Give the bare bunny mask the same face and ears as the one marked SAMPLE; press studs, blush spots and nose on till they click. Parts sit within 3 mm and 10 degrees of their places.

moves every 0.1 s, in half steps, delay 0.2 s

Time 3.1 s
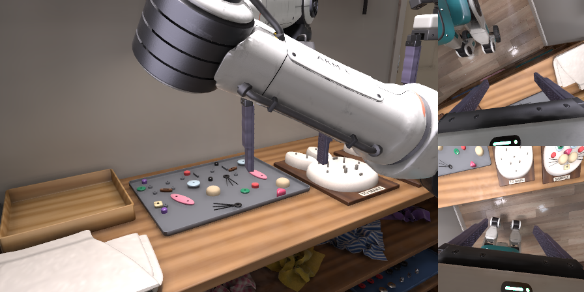C519 R618538429500600500599500516128e685504431 L530558392500600500401500484128e494498327

hold
B505500500
B517500499
B533500497
B546500496
B551500496
B549500496
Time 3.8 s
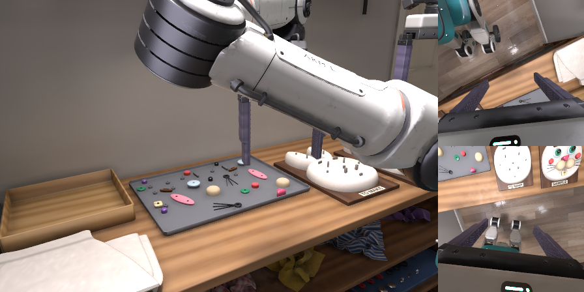C519 R616538445500600500599500515128e683504443 L528558409500600500401500485128e492498340

B542500497
B529500498
B512500498
B501500494
B498500483
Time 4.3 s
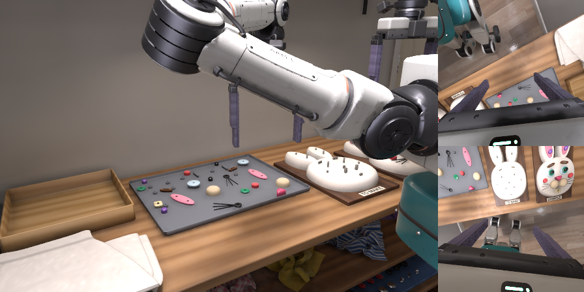C519 R614538462500600499599500514128e681504461 L526558427500600499401500486128e489498361

B499500470
R502502503 B500500457
L501500502 B501500446
B502500438
R501500502 L501500502 B502500432
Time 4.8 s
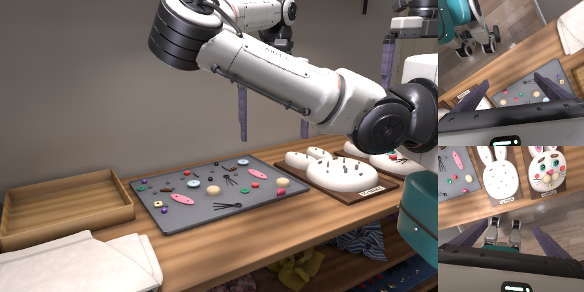C519 R629538460500600500600500499128e693504452 L536558439500600500400500501128e489498377

L501500502 B501500428
B501500426
B501500427
R500500500 B501500431
B501500437
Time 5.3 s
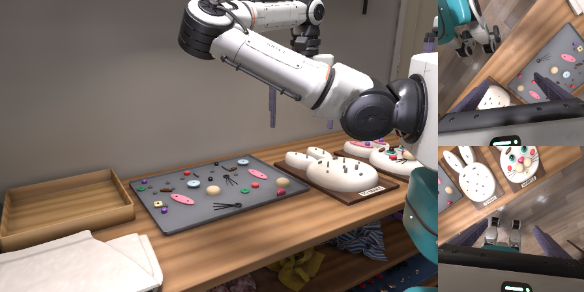C519 R652538456500600500597500474128e714504429 L557558459500600500403500526128e497498414

B501500445
B501500455
B500500466
B500500479
R497500499 L499500498 B500500491
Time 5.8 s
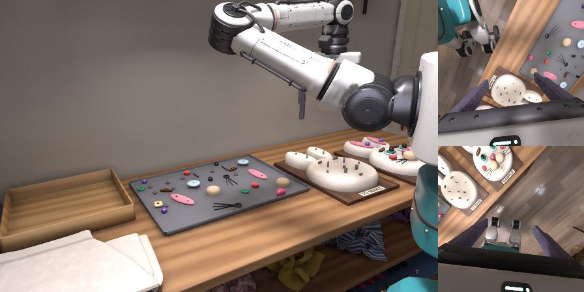C519 R669538448500600500590500456128e724504410 L576558470500600500410500544128e509498437

L497500499
R498500501
hold
hold
hold
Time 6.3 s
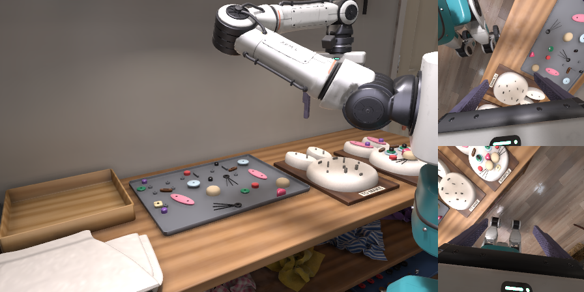C519 R669538447500600500589500454128e725504409 L577558470500600500411500546128e509498439

L499500503
L501502509502500499500
L504506517505502497500e497504499
L505508526508504494500e495504496
L504510536511504495500e493506497
L504512545514506493500e495508496
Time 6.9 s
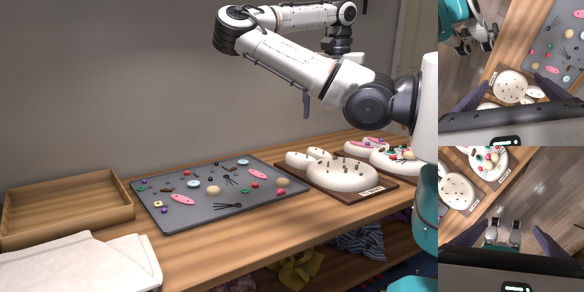C519 R669538447500600500589500454128e725504409 L578559475503600504412500547128e509499438

L503512555517508493500e493510497
L503512563522508493500e492510496
L502514568523510492500e491512494
L499514578526514492500e491514494
L496512584531516496500e492514496
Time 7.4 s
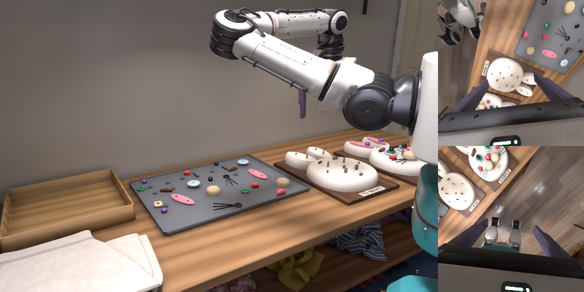C519 R670538447500600500589500454128e725504409 L579562489510598520416498553128e507501438

L494512588535518498500e492516496
L492510589536522500500e489518495
L489508591538526503500e489520495
L489506591540528507500e489520495
L491506588543532510500e489522495
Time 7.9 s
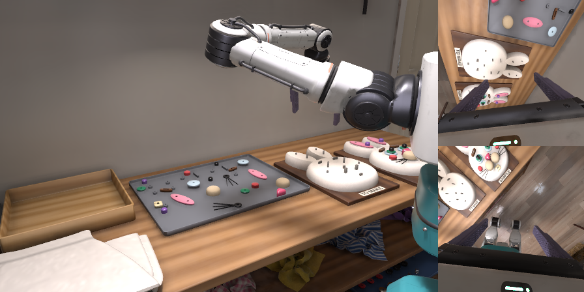C519 R669538447500600500589500454128e725504409 L576566514517587546428480566128e505506437

L492506582546536515500e488524493
L495504575547542520500e492520496
L508496562552552528500e491520494
L522484543557560539500e493516493
L535472525557564546500e496506493
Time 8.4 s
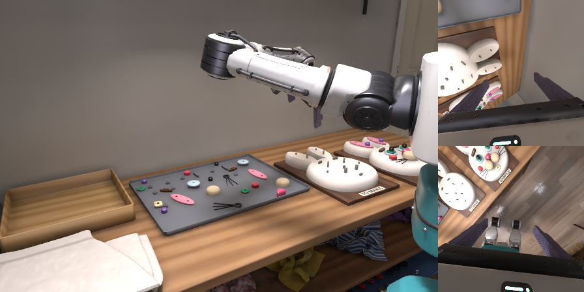C519 R669538447500600500589500454128e725504409 L575567535528565570463440571128e502512436

L543466510558566551500e494506492
L547466498560564551500e493508490
L549470487563564552500e497506492
L552474477564564553500e493508490
L554478466566562552500e494508492
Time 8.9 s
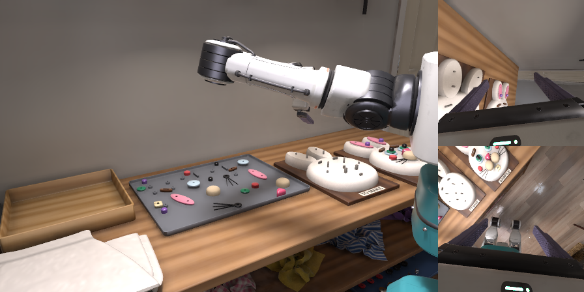C519 R669538447500600500589500454128e725504409 L587559537550541576535410525128e501514434

L555480456571564553500e496508493
L556474451580566552500
L549462455582564544500
L538464460575558537500
L528476462568554534500e501520509
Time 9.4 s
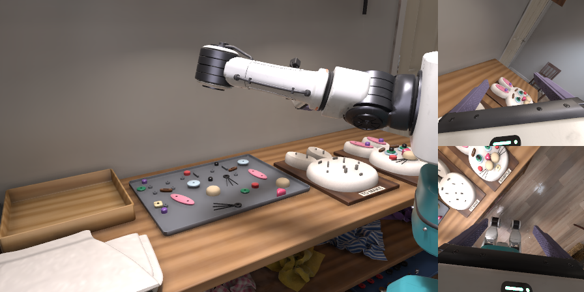C519 R669538447500600500589500454128e725504409 L602551526577522559562452438128e500518432

L518498459564552535500e498528508
L507522457559550538500e498528508
L497542459552548542500e501522512
L481560464547546546500e503516512
L468572471544544548500e503516512
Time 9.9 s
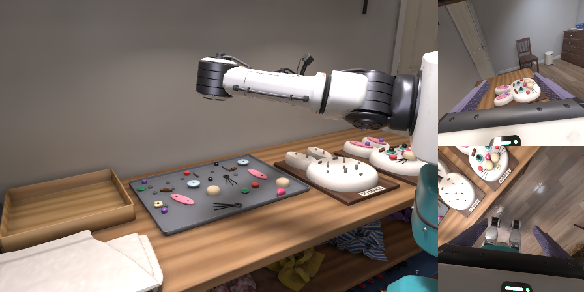C519 R669538447500600500589500454128e725504409 L605555513592530527520524405128e500524434

L454580478538542549500e503516512
L441580487533540550500e503512512
L428582493527536552500e503516515
L420580498523532552500
L412572505520530552500
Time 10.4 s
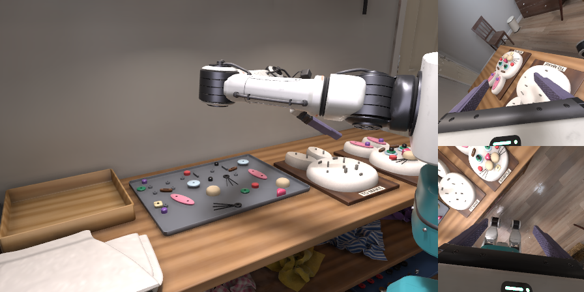C519 R669538447500600500589500454128e725504409 L591575509578562509471550418128e501528438

L406564507516526549500
L404554511511522546500e504510514
L404544511508520545500e504512514
L407534511504518543500e504508514
L411524511502514539500e504504514
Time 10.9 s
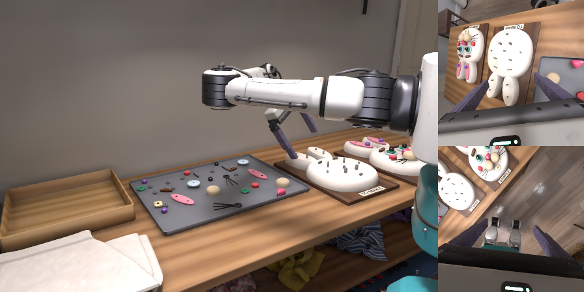C519 R670538447500600500589500454128e724504409 L565591511545589504432537437128e502530441

L417516509503510537500e502504511
L423512508500508533500e503504508
L432506506500506529500e504502509
L441502505499506524500e504500507
L452500503499504520500e503502505
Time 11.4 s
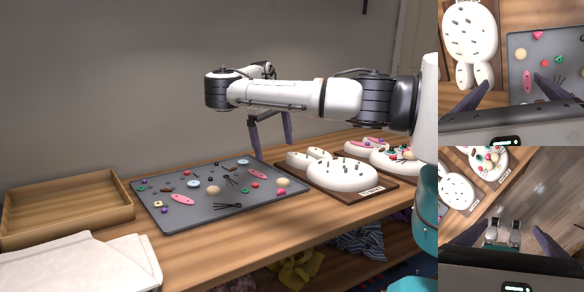C519 R669538447500600500589500454128e724504409 L543596513514599501417513445128e503531443

L461500502498502516500
L472498502499502513500
L481498500498502508500
hold
L497500499501500502500
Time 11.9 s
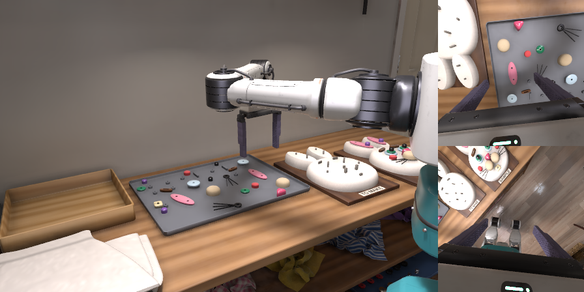C519 R670538447500600500589500454128e724504409 L533595513500600500415500448128e504531444

L500500500
hold
hold
L500524500500500500460
L500550500500500500460
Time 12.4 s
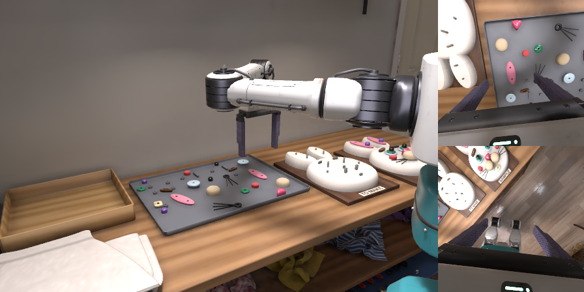C519 R669538447500600500589500454128e724504409 L533595513500600500415500447128e504531444

L500558500499500498460
L500552500
L500532500500498500460
L500510500501498502460
L501500502500500500469
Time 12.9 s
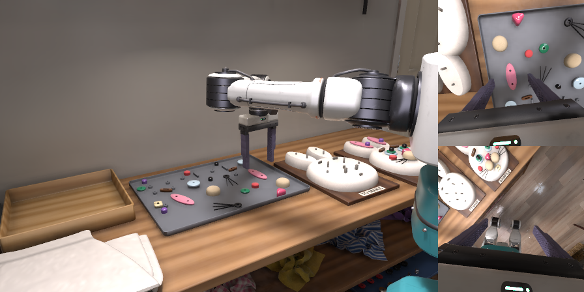C519 R669538447500600500589500454128e724504409 L533608513500600499415500447075e504532445

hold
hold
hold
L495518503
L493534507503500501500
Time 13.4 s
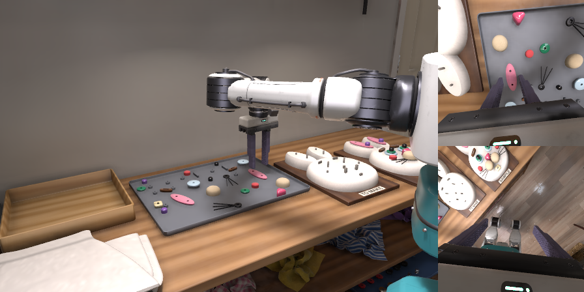C519 R669538447500600500589500454128e724504409 L533608513500600499415500447044e504532445

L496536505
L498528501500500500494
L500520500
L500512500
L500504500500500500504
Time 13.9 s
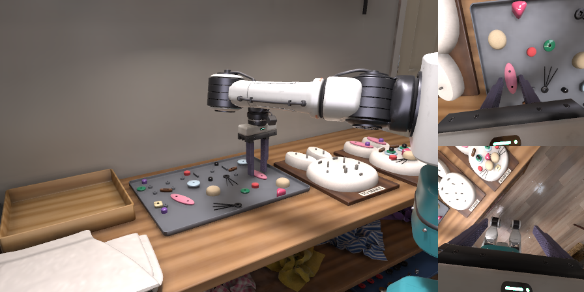C519 R670538447500600500589500454128e724504409 L532616514500600500415500447044e505533446

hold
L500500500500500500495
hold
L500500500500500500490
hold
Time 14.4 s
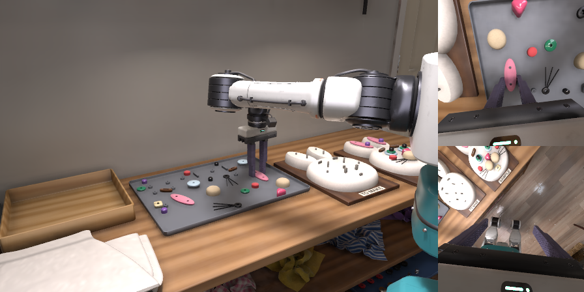C519 R670538447500600500589500454128e724504409 L532617514500600500415500447034e505533446

hold
hold
L500476500
L504450502
L522434507500498500500
L542430513500496500500
